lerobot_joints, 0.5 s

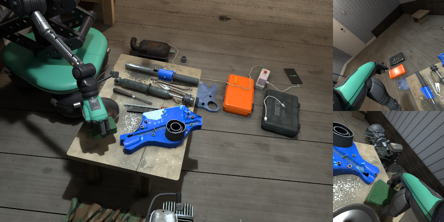R joints 7 8 35 81 -5 -40 35, 365 -555 73, 0 0 -100, 50 -87 0, 48, tips 15 11 125, 24 74 126, 7 75 126, -10 40 65, -22 39 58. L joints 67 -1 -50 94 4 -99 51, 592 -76 425, 0 0 -100, -100 0 0, 96, tips 15 12 123, 21 -106 124, 4 -106 125, -13 -107 122, -28 -104 102. Torso joints 68. Camera 590 -1219 929, 1 68 -74, 99 8 8
{"right_j1.pos": 6.6, "right_j2.pos": 8.1, "right_j3.pos": 34.8, "right_j4.pos": 81.3, "right_j5.pos": -4.9, "right_j6.pos": -39.7, "right_j7.pos": 35.0, "right_grip.pos": 51, "right_thumb_x.pos": 15.0, "right_thumb_y.pos": 11.1, "right_thumb_z.pos": 124.9, "right_index_x.pos": 24.2, "right_index_y.pos": 74.0, "right_index_z.pos": 125.6, "right_middle_x.pos": 6.6, "right_middle_y.pos": 75.2, "right_middle_z.pos": 125.7, "right_ring_x.pos": -9.5, "right_ring_y.pos": 40.2, "right_ring_z.pos": 65.2, "right_little_x.pos": -21.6, "right_little_y.pos": 39.2, "right_little_z.pos": 58.5, "left_j1.pos": 66.6, "left_j2.pos": -1.2, "left_j3.pos": -50.4, "left_j4.pos": 94.1, "left_j5.pos": 4.4, "left_j6.pos": -99.3, "left_j7.pos": 51.0, "left_grip.pos": 100, "left_thumb_x.pos": 15.0, "left_thumb_y.pos": 12.0, "left_thumb_z.pos": 123.1, "left_index_x.pos": 21.1, "left_index_y.pos": -105.7, "left_index_z.pos": 124.2, "left_middle_x.pos": 4.0, "left_middle_y.pos": -106.2, "left_middle_z.pos": 125.3, "left_ring_x.pos": -12.5, "left_ring_y.pos": -106.9, "left_ring_z.pos": 121.5, "left_little_x.pos": -28.1, "left_little_y.pos": -104.4, "left_little_z.pos": 102.2, "t1.pos": 68.3}

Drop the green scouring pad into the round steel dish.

{"right_j1.pos": -9.1, "right_j2.pos": 6.3, "right_j3.pos": 19.4, "right_j4.pos": 98.4, "right_j5.pos": -17.0, "right_j6.pos": -45.4, "right_j7.pos": 59.1, "right_grip.pos": 35, "right_thumb_x.pos": 15.3, "right_thumb_y.pos": 16.3, "right_thumb_z.pos": 124.7, "right_index_x.pos": 23.7, "right_index_y.pos": 70.9, "right_index_z.pos": 124.9, "right_middle_x.pos": 6.4, "right_middle_y.pos": 72.3, "right_middle_z.pos": 125.6, "right_ring_x.pos": -9.5, "right_ring_y.pos": 40.2, "right_ring_z.pos": 65.3, "right_little_x.pos": -21.1, "right_little_y.pos": 39.3, "right_little_z.pos": 57.6, "left_j1.pos": 66.5, "left_j2.pos": -1.2, "left_j3.pos": -50.4, "left_j4.pos": 94.0, "left_j5.pos": 4.4, "left_j6.pos": -99.2, "left_j7.pos": 51.0, "left_grip.pos": 100, "left_thumb_x.pos": 15.0, "left_thumb_y.pos": 12.0, "left_thumb_z.pos": 123.1, "left_index_x.pos": 21.1, "left_index_y.pos": -105.7, "left_index_z.pos": 124.2, "left_middle_x.pos": 4.0, "left_middle_y.pos": -106.2, "left_middle_z.pos": 125.3, "left_ring_x.pos": -12.5, "left_ring_y.pos": -106.9, "left_ring_z.pos": 121.5, "left_little_x.pos": -28.1, "left_little_y.pos": -104.4, "left_little_z.pos": 102.2, "t1.pos": 68.8}
